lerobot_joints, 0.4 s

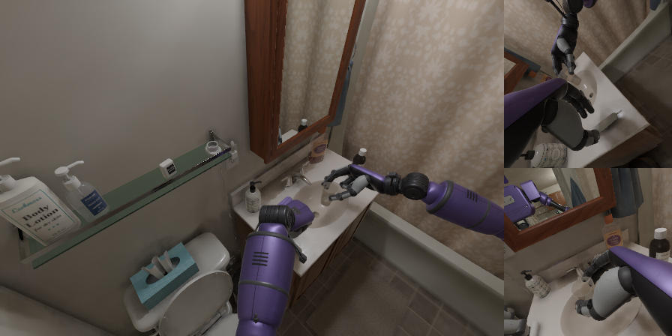R joints 2 42 -7 104 40 -35 72, 803 -475 152, 46 68 -58, 81 -59 -5, 57, tips 27 37 218, 42 119 220, 11 120 219, -17 75 98, -39 74 89. L joints 58 0 -64 63 64 -60 -42, 788 -183 106, 17 2 -99, -2 100 1, 52, tips 27 -43 217, 42 -121 220, 11 -121 219, -17 -70 116, -37 -68 104. Torso joints 605. Camera 510 261 1003, 55 -46 -70, -66 -75 -2
{"right_j1.pos": 1.7, "right_j2.pos": 42.3, "right_j3.pos": -6.6, "right_j4.pos": 103.7, "right_j5.pos": 39.6, "right_j6.pos": -35.4, "right_j7.pos": 72.3, "right_grip.pos": 34, "right_thumb_x.pos": 26.8, "right_thumb_y.pos": 36.8, "right_thumb_z.pos": 217.5, "right_index_x.pos": 41.7, "right_index_y.pos": 119.0, "right_index_z.pos": 219.8, "right_middle_x.pos": 11.0, "right_middle_y.pos": 120.2, "right_middle_z.pos": 219.1, "right_ring_x.pos": -17.5, "right_ring_y.pos": 74.9, "right_ring_z.pos": 98.2, "right_little_x.pos": -38.6, "right_little_y.pos": 73.7, "right_little_z.pos": 89.2, "left_j1.pos": 57.7, "left_j2.pos": -0.1, "left_j3.pos": -64.4, "left_j4.pos": 63.2, "left_j5.pos": 64.3, "left_j6.pos": -60.0, "left_j7.pos": -42.1, "left_grip.pos": 31, "left_thumb_x.pos": 26.6, "left_thumb_y.pos": -43.2, "left_thumb_z.pos": 217.5, "left_index_x.pos": 41.8, "left_index_y.pos": -121.0, "left_index_z.pos": 219.9, "left_middle_x.pos": 10.6, "left_middle_y.pos": -120.9, "left_middle_z.pos": 219.1, "left_ring_x.pos": -17.4, "left_ring_y.pos": -70.3, "left_ring_z.pos": 115.6, "left_little_x.pos": -37.5, "left_little_y.pos": -68.4, "left_little_z.pos": 104.1, "t1.pos": 604.6}

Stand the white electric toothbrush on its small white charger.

{"right_j1.pos": 1.7, "right_j2.pos": 42.4, "right_j3.pos": -6.6, "right_j4.pos": 103.7, "right_j5.pos": 39.7, "right_j6.pos": -35.4, "right_j7.pos": 72.2, "right_grip.pos": 25, "right_thumb_x.pos": 29.0, "right_thumb_y.pos": 53.8, "right_thumb_z.pos": 214.5, "right_index_x.pos": 40.4, "right_index_y.pos": 108.8, "right_index_z.pos": 217.7, "right_middle_x.pos": 10.7, "right_middle_y.pos": 113.2, "right_middle_z.pos": 217.0, "right_ring_x.pos": -17.8, "right_ring_y.pos": 75.5, "right_ring_z.pos": 97.8, "right_little_x.pos": -37.7, "right_little_y.pos": 73.7, "right_little_z.pos": 89.2, "left_j1.pos": 56.1, "left_j2.pos": -0.4, "left_j3.pos": -64.4, "left_j4.pos": 62.1, "left_j5.pos": 64.2, "left_j6.pos": -57.4, "left_j7.pos": -45.0, "left_grip.pos": 31, "left_thumb_x.pos": 26.7, "left_thumb_y.pos": -42.2, "left_thumb_z.pos": 217.8, "left_index_x.pos": 41.9, "left_index_y.pos": -121.2, "left_index_z.pos": 219.9, "left_middle_x.pos": 10.5, "left_middle_y.pos": -121.1, "left_middle_z.pos": 219.2, "left_ring_x.pos": -17.6, "left_ring_y.pos": -70.4, "left_ring_z.pos": 115.7, "left_little_x.pos": -37.1, "left_little_y.pos": -68.8, "left_little_z.pos": 104.3, "t1.pos": 604.7}
